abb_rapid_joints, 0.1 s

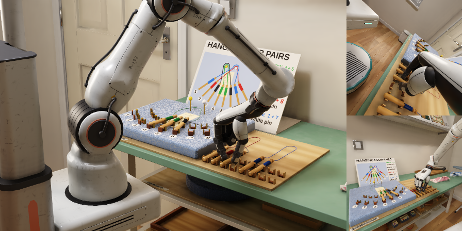R joints 17 26 106 10 85 -161, 513 -21 39, -1 2 -100, -19 98 2, 4, tips 22 48 177, 22 85 178, 9 62 105, -14 57 94, -30 56 84. Torso joints 453. Camera -602 -1124 713, 60 73 -33, 78 -63 0
MoveAbsJ [17.1,26.3,105.7,10.3,85.5,-161.0], vmax, fine, tool0;
g_MoveTo 4.4;
Set_thumb [21.6,47.8,177.0];
Set_index [22.4,84.6,178.2];
Set_middle [9.1,62.3,105.3];
Set_ring [-14.1,57.0,93.7];
Set_little [-30.1,55.6,84.5];
Set_torso [453.4];

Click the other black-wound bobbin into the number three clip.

MoveAbsJ [17.1,26.5,105.8,10.5,85.0,-161.1], vmax, fine, tool0;
g_MoveTo 4.3;
Set_thumb [21.7,48.0,177.0];
Set_index [22.3,85.1,178.7];
Set_middle [9.0,62.1,105.2];
Set_ring [-14.2,56.4,93.6];
Set_little [-30.4,55.3,84.0];
